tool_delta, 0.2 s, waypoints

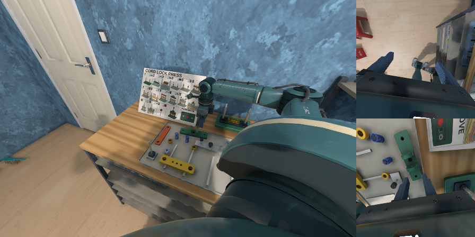R 126 442 525, 0 100 0, 38 0 93, 34. L -448 279 -38, -14 99 11, 62 0 79, 110. Base. Head -42 38. Camera 1355, 0 62 79, 100 0 0

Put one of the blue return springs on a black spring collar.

R527462501500500500500 L500500500 B500500500 E500500
